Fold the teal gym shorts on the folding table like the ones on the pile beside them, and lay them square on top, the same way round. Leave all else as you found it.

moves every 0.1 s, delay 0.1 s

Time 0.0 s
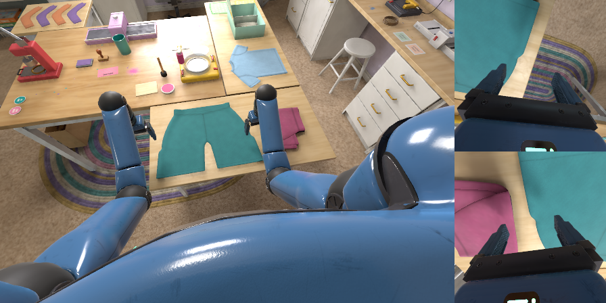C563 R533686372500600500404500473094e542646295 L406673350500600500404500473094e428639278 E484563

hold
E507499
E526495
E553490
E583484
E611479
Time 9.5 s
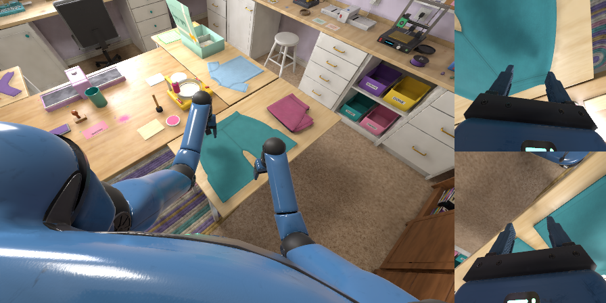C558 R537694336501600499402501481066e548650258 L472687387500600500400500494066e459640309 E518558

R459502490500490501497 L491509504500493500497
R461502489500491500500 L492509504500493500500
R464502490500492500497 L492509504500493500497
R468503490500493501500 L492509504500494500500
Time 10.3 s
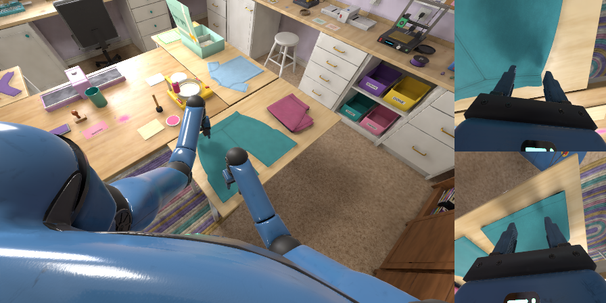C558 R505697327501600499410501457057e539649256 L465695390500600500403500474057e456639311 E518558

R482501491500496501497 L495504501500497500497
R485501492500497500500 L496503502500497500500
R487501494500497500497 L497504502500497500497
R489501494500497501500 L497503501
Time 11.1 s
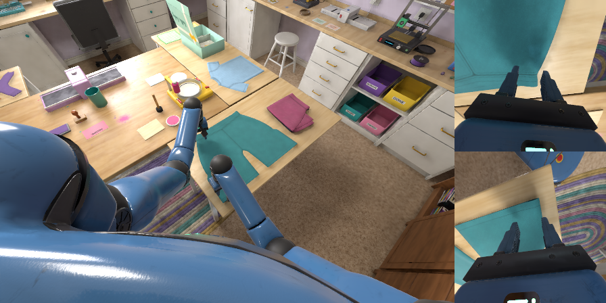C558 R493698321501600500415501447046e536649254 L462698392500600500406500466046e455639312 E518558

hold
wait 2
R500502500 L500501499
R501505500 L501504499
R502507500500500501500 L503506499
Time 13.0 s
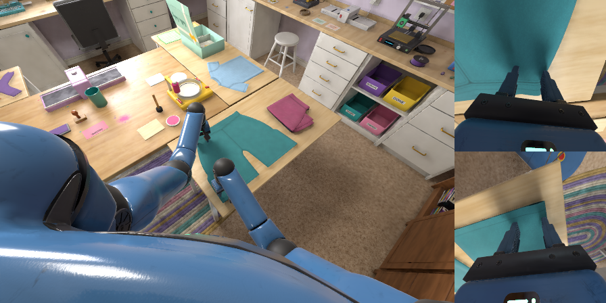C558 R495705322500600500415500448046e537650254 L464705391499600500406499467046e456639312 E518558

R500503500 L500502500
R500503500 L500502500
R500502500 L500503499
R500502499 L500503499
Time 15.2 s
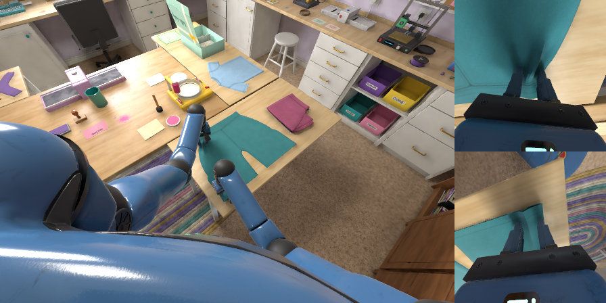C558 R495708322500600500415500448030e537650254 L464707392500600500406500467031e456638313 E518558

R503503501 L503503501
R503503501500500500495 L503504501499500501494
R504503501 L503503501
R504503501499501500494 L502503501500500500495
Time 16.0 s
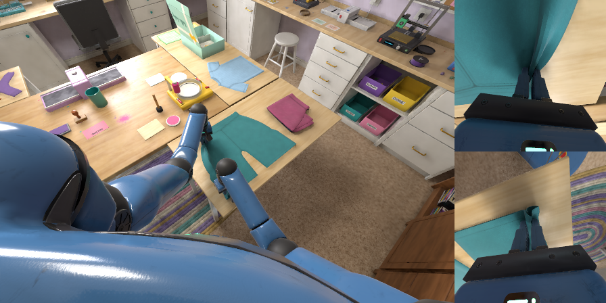C558 R497707324499600500415499448011e538650254 L466707393499600500406499467012e457638314 E518558

R503503501 L503503501
R503504501 L503504501
R504503502500500500500 L503503501
L504503501
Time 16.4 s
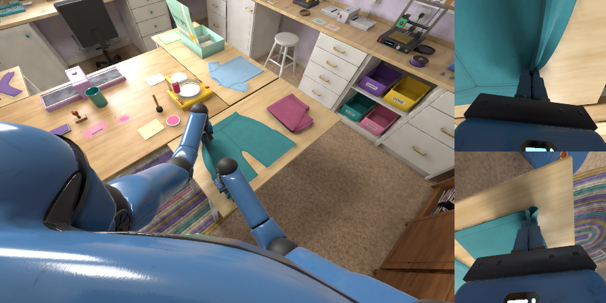C558 R498708324499600500415499448006e538650255 L467707393499600500406499467007e458637315 E518558

R504503501 L504504501
R504503501
hold
L501503500
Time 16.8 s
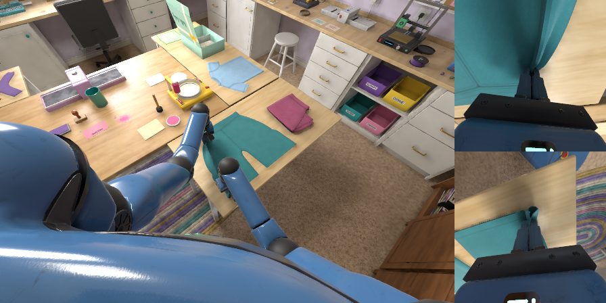C558 R499707325499600500415499448006e538650255 L468707393499600500406499467007e458637315 E518558

hold
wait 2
R502500501 L501501501
R502496501501500500500 L501498501500499499500
R502492501 L501496501
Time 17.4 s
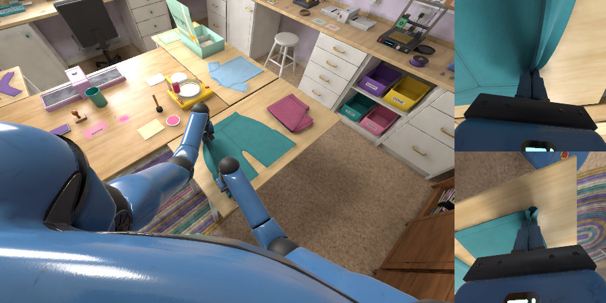C558 R499707325499600500415499448006e538650255 L468707393499600500406499466007e458637315 E518558

R502489500501499500500 L501495500500499500500
R502487501502499500500 L502492500500498500495
R502486502502499500500 L502490500500498499500
R502484502502499500500 L502490501500498499500
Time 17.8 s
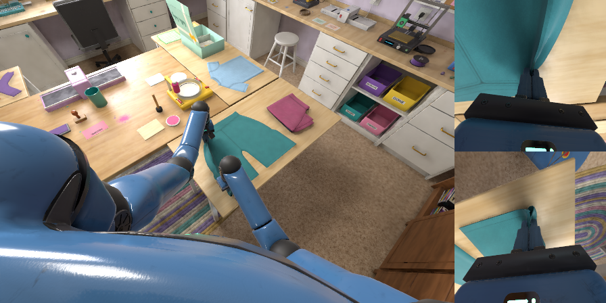C558 R500702325499600503415501447006e539650253 L469704393500600500407500464006e458637314 E518558

R502482502503499501500 L501490502500497500500
R504481504503499501500 L502488503500497500500
R506478505503499500500 L504487503500497499500
R507476507504499501500 L506486503500497499500
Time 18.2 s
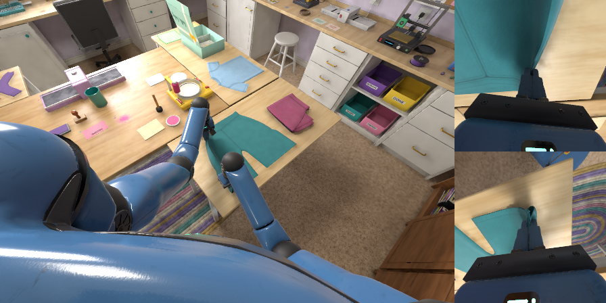C558 R501694326498600507416502445006e540650253 L470699394501600500408501460004e458637315 E518558

R509475508504499501500 L507485504500497500500
R511475510504498501500 L508483505500496500500
R513474511504498501500 L508483506501495499500
R516474513504498501500 L509485507501496499500
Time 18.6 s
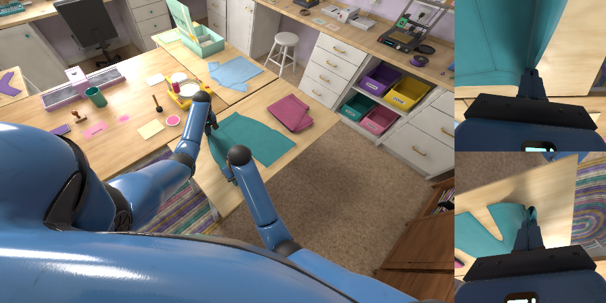C558 R506683330496599513418504443006e541650254 L473692396501600500411501455004e459635317 E518558

R517475514505498502500 L510485509500496499500
R519477515505498502500 L511486509500495499500
R520479515504498501500 L512488509500495500500
R520481515504498501500 L513489511501496500500
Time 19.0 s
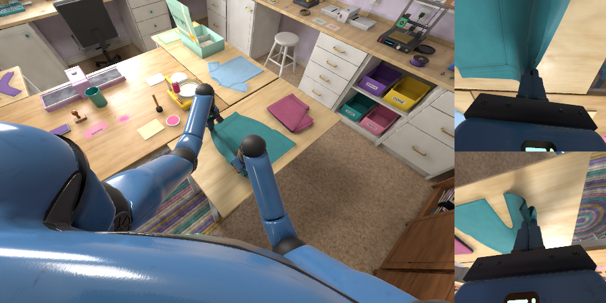C558 R514672337492598520419506441006e542650257 L478686400503600501414503449004e461632320 E518558

R519483516505498502500 L512490511501496499500
R520486517505498502500 L511492511500496499500
R520490516504499501500 L511494510500496500500
R518493515504499501500 L511496509501496500500
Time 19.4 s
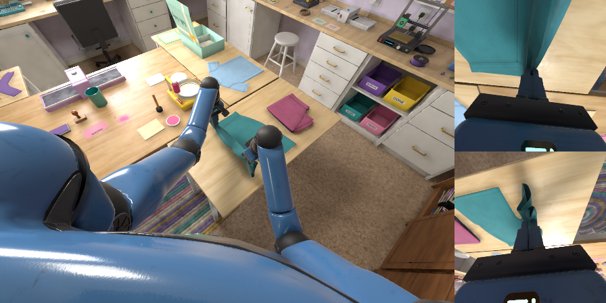C558 R523665344489596526421508439006e545648261 L483682405503600501417503444004e464627325 E518558

R517494514504498501500 L510497508501497499500
R515495512503498501500 L509497507501497499500
R514496511503499501500 L509498506501497500500
R513497510502499501500 L508498505
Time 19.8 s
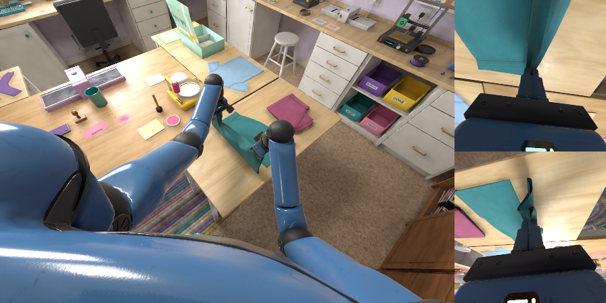C558 R530663350487594531422509438006e547648263 L487681408504600502420505440004e466622329 E518558

R512498509502499501500 L506497505500498500500
R510498508 L505498505
R508498506502500501500 L504499505501498499500
R507499505 L504500503
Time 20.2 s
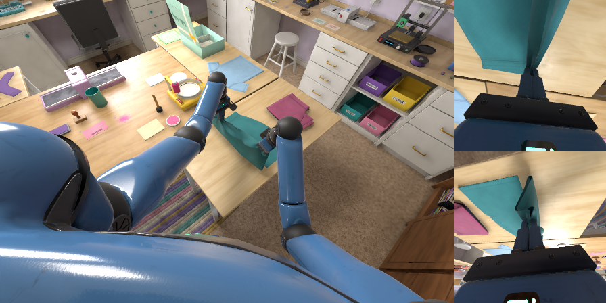C558 R535662354485593533423510437006e550647265 L490680410504600503422505438004e468618331 E518558

R506499504502499500500 L503499503500499500500
R504499502 L502499502
hold
hold
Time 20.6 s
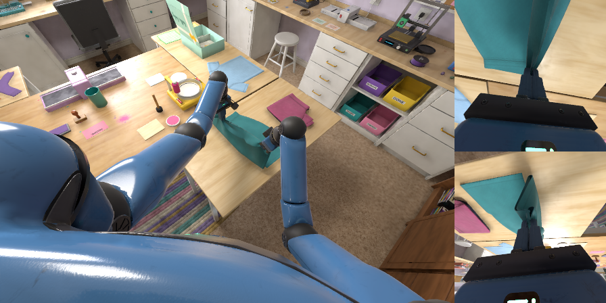C558 R537662356484592535423511437006e551647265 L491681412504600503423505437004e469616333 E518558

hold
hold
hold
hold
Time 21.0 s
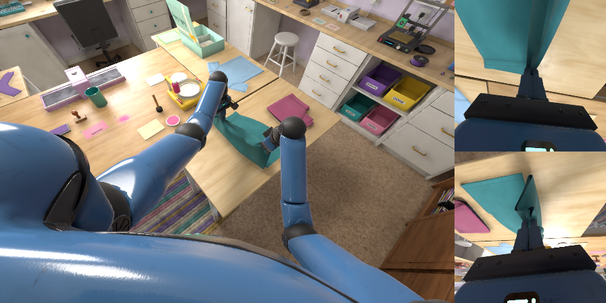C558 R537662356484592535423511437006e551647265 L491681412504600503423505437004e469616333 E518558

R501499499
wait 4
R500499500
hold
hold
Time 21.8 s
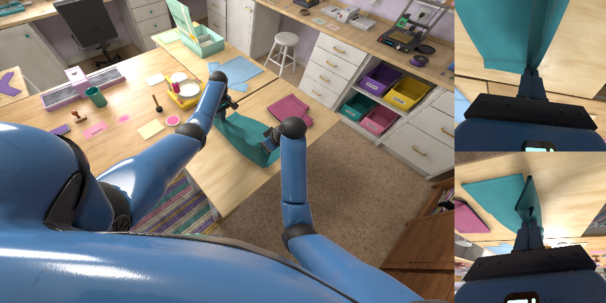C558 R537662356484592535423511437006e551647265 L491681411504600503423505437004e469617333 E518558

hold
R499499499
L499499499 B501499500
R499500498 B502498500
R499500497 L499500498 B502498501
R498500497 L498500498 B503498501
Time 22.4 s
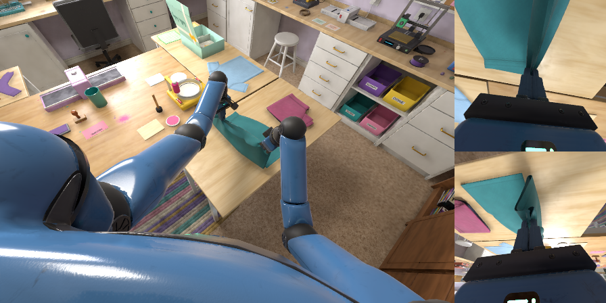C558 R537662355485592535423511437006e551647265 L491680411504600503423505437004e469617332 E518558

R497499497500501500500 L497500497 B504497502
R497499496 L497499497 B505496502
R496500496 L497500497 B505496502
R496500495 L497500496500501500500 B506495502
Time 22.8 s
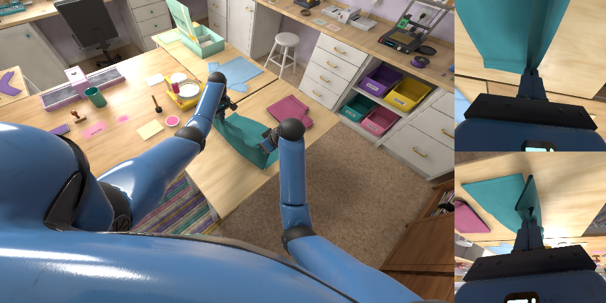C558 R536662354485592535423511438006e550647264 L490680410504600503423505437004e468619331 E518558

R495499494 L496500496 B506494503
R495499494500501500500 L496499496 B507494503
R494499494 L495500495 B507494503
R494499493 L494500494501501500500 B508493503
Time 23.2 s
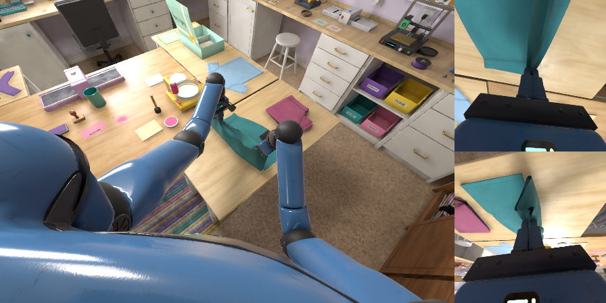C558 R533662352485592535422511438006e549648262 L488680408504600503422505438004e467622329 E518558

R493500493 L494500494 B509492503
R493500492500501501500 L495500494 B510492504
R493500492 L495500494500501501500 B510492504
R493500492500501500500 L493500493 B510491504
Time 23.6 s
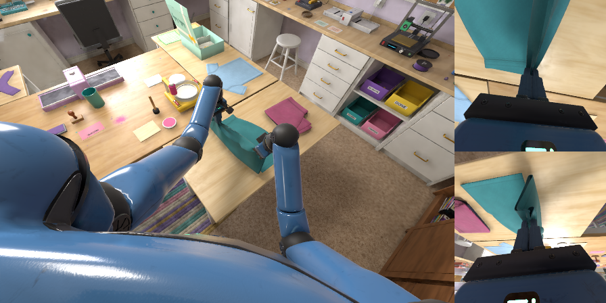C558 R530662349485592536422511439006e549649260 L486680406505600504421506438004e466626326 E518558

R492499492 L493499493 B510491504
R491499491 L493499493500500500500 B511491504
R491499490500501500500 L493500493500501500500 B511491504
R491500491 L493500493 B512490505
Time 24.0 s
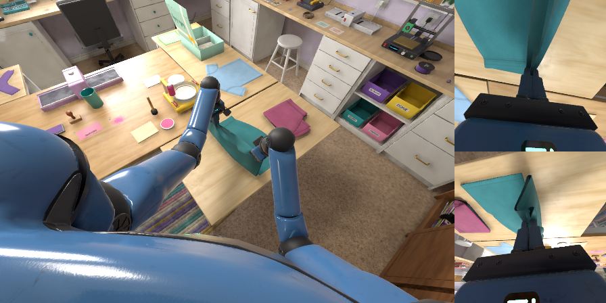C558 R527662345485592536421511440006e548650257 L483680403504600503421505439004e464629323 E518558

R491500491500501500500 L492500492500501500500 B512490505
R491499491 L492500493500501500500 B512489505
R490499490499501500500 L492500492 B512489505
R490499490 L492499491500501500500 B513489505
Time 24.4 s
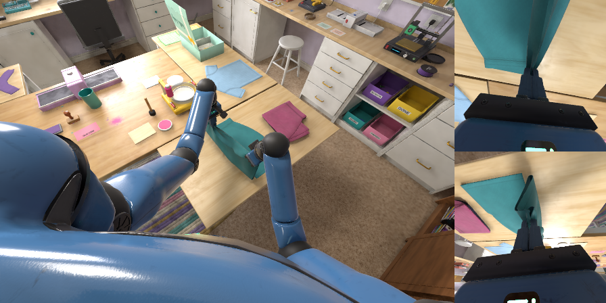C558 R522662341486592536420511441006e547651254 L480680399504600503420505441004e462632319 E518558

R490500490500501500500 L492500492 B513490505
R490500490 L492501493500501500500 B513489505
R489500490500501500500 L492500493 B513489505
R490499490 L491499492500501501500 B513489505
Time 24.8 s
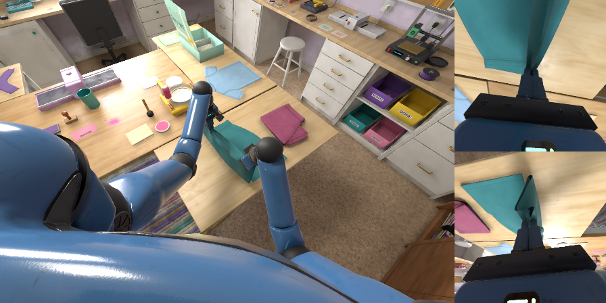C558 R518662337487592536419511442006e546651252 L476680396505600503419506442004e460635316 E518558

R490499490500501500500 L491499492 B512489505
R490499491 L492500492500501500500 B512489505
R490499491500501501500 L492500491 B513489505
R490500491 L492499492500501500500 B513490505
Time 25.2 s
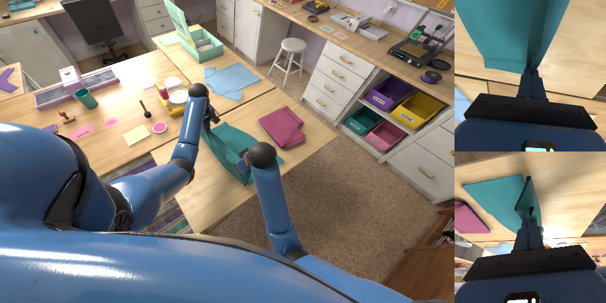C558 R513662332487593536418511443006e545652250 L472680392504600503418505443004e458638313 E518558

R490500491500501500500 L492500493 B512490505
R490500491 L492501493 B512490505
R490499491 L492500493500501500500 B512490505
R490499491500501500500 L492499493 B511490505
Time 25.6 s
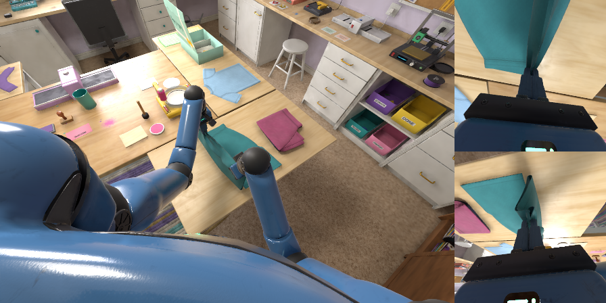C558 R509662328488592536417511445006e544652247 L469680389505600503417505444004e457640310 E518558

R491499492 L492499494500501500500 B511490504
R491499492500501500500 L493500493 B511491504
R492500493 L493500494 B511491504
R492500493500501500500 L493500495500501501500 B510492504
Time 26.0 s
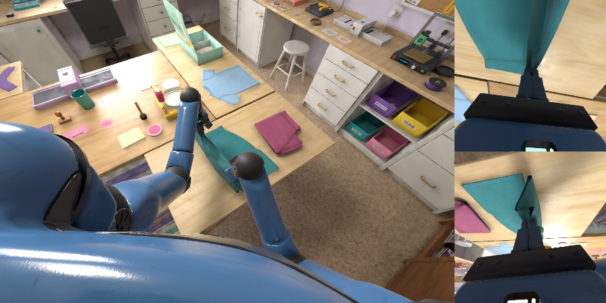C558 R505662325488592536417511446006e543653246 L466680386505600503416505446004e455642308 E518558

R492500493 L494499495 B509492504
R492500493 L494499495 B508492504
R493499493 L494500494 B508493503
R494499494500501500500 L495500494500501500500 B508494503
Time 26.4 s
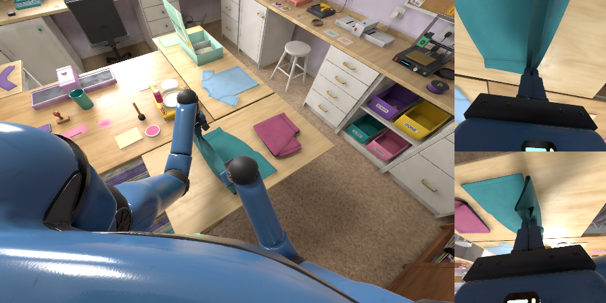C558 R501662322489592536416511447006e543653244 L463680383504600502416505447004e454643305 E518558

R494500495 L495500496 B508494503
R494500496 L495500497 B507494503
R495499496 L496500497 B506495502
R495499495 L496499497 B505495502
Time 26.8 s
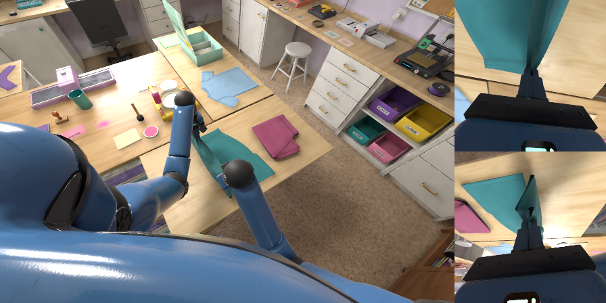C558 R498662320489592537416511447006e542653244 L461681381504600502415505447004e453644303 E518558

R496499495500501500500 L496499497 B504496502
R497499497 L497500497 B504497502
R497499498 L498500498 B504497501
R497500498 L498500499500501500500
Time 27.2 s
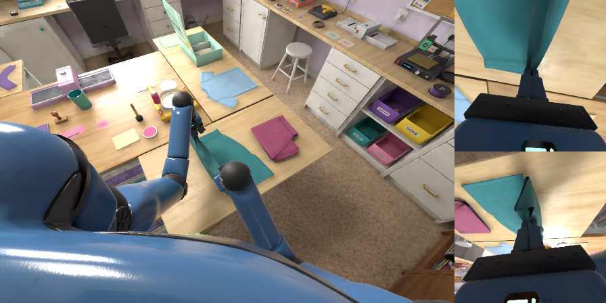C558 R497662319489592537415511448006e541653244 L459680380504600502415505448004e453645303 E518558

B501499501
L499499499 B501499501
R499499499
hold
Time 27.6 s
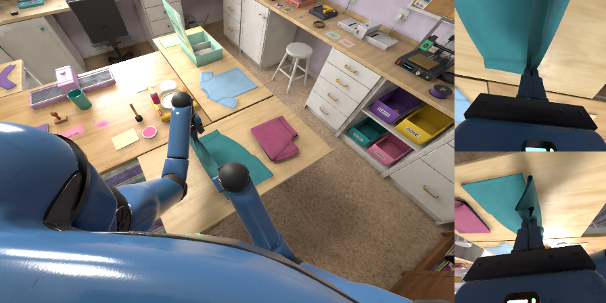C558 R496662318489593536415511448006e541653243 L459680380504600502414505448004e453645302 E518558

hold
hold
hold
hold
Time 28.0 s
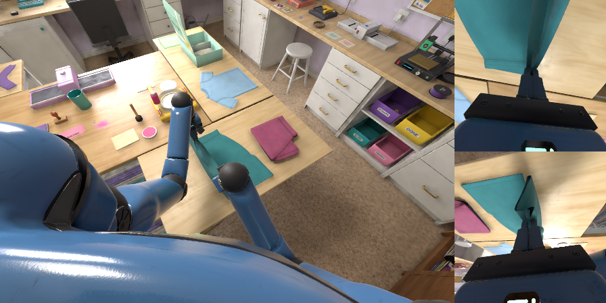C558 R496662318489593536415511448006e541653244 L459680380504600502414505448004e453645302 E518558

hold
hold
hold
hold
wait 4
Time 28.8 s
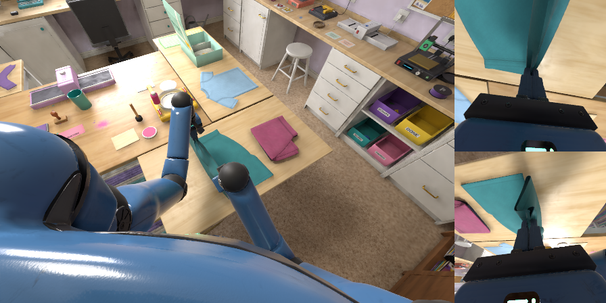C558 R496662318489592537415511448006e541653244 L459680380504600502414505448004e453645302 E518558

hold
hold
hold
hold
R503500501499500500500 L501500501
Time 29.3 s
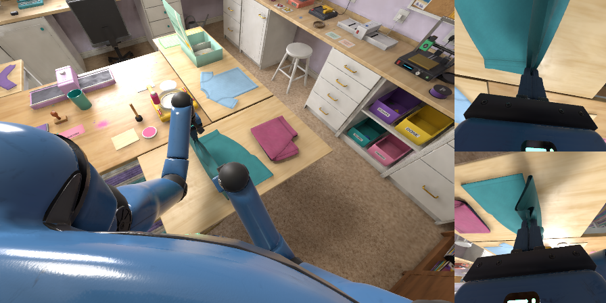C558 R496662318489593537415511448006e541653244 L459680380504600502414505448004e453645302 E518558

R506500503 L502500501501499501500
R506501504499500501500 L503499502
R506501504498499501500 L504499502501499501500
R508501504498499500500 L505500502500499501500
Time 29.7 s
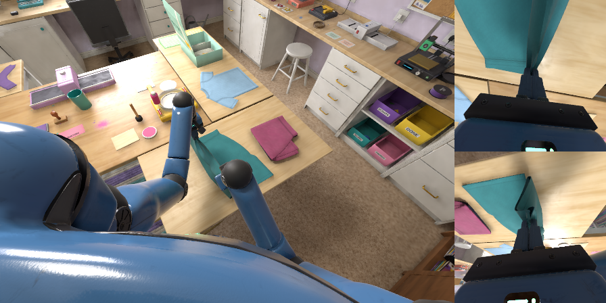C558 R498662319489593535415509448006e542653244 L459680380503600503415504448004e453645302 E518558

R508501504498500500500 L505500502500499501500
R509501505498500501500 L505500503501498502500
R511501506497499501500 L506500504501498502500
R513501507497499500500 L507500505501498502500
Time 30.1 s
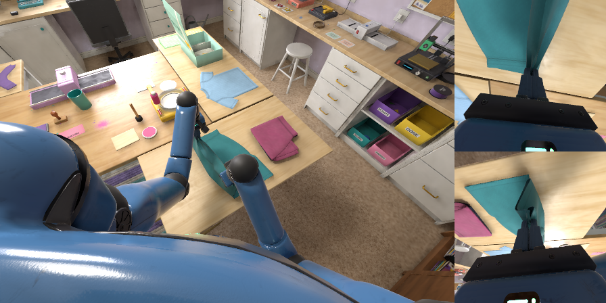C558 R502663322488594531416507447006e542653246 L462681382501600504416503446004e454644303 E518558

R514501509497500500500 L507499505502498502500
R515501510496500501500 L507500505502498502500
R516501510496499501500 L509501506501498503500
R517502510495499502500 L510502506501497503500
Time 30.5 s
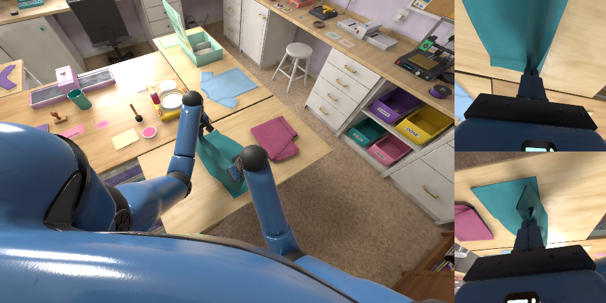C558 R508664326486596526416503446006e543652249 L465681384497600506418501443004e456644304 E518558

R519505511494499503500 L510504506501497504500
R520509512493498503500 L512506507500497504500
R519513511493498503500 L512506508500497504500
R519515511492499504500 L512507506501498505500
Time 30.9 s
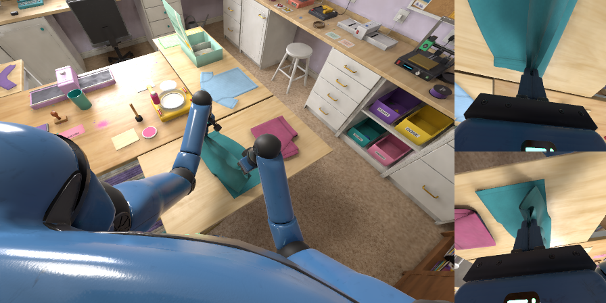C558 R517667331482597516418494444006e545651255 L470683387491599506420496440004e459642307 E518558

R518517511492499504500 L511508505501497505500
R518517510492498504500 L510509505500497505500
R518517508492497505500 L510510506499497505500
R518518509492498505500 L510509506499498505500
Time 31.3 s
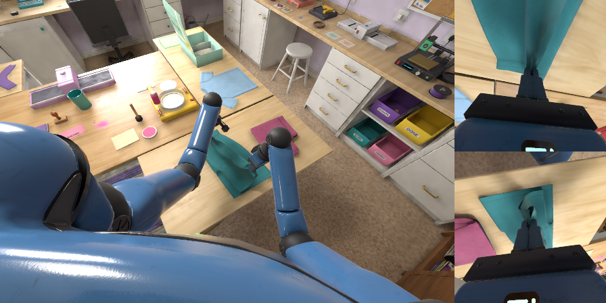C558 R525675336475597503420481443006e549649260 L475687390483598505423490437004e463640310 E518558

R517520508492498505500 L510509506500498505500
R514520507492498505500 L508510505500497505500
R511520506492498504500 L507511504499497505500
R508519506492498504500 L506510503499498505500
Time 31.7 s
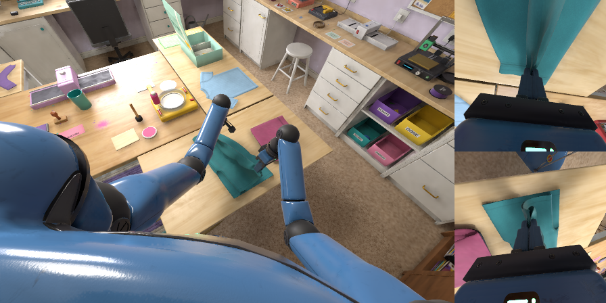C558 R532684339467594489424467444005e552646266 L479692392475597503427483434004e468636314 E518558

R507518505493498505500 L505509503499499505500
R507517504494497505500 L504508503499499504500
R507516504494498504500 L505507502499498503500
R506514504495498503500 L504508501499498503500
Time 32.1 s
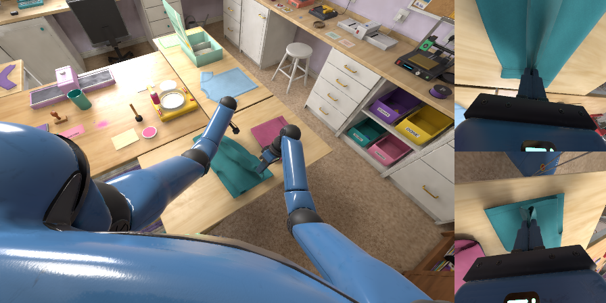C558 R535692341461589477429455445005e555642274 L481696393469595500430477432004e472631318 E518558

R505512502495498503500 L503507502500499503500
R504511501496499503500 L502506502500499503500
R502509501496499502500 L502506501499499503500
R501508501497499502500 L502505501
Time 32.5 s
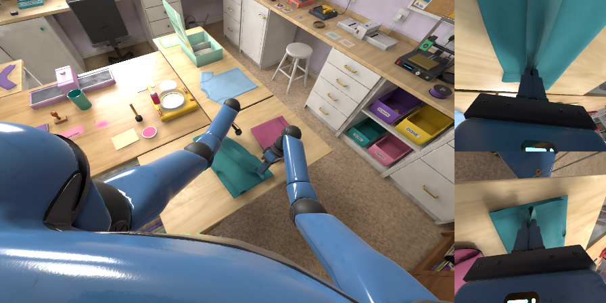C558 R537698342458585470433448447005e557638280 L483700394464593499433473431004e475627322 E518558

R502508501497499502500 L501504501499499502500
R502508501497499502500 L501504501
R501507501498499501500 L501504500500500501500
R501504501 L500502500500500501500
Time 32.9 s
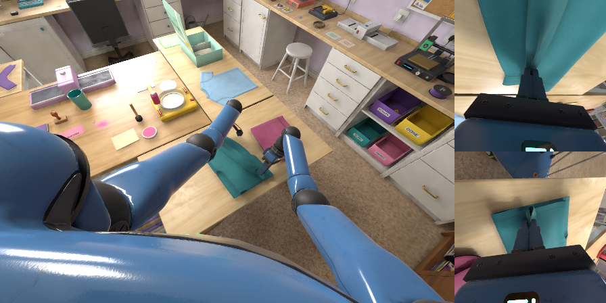C558 R537701343455582465435443449005e558634286 L483702395462592497434471431004e477621326 E518558

R500501500500500500500
hold
hold
R500499500
hold
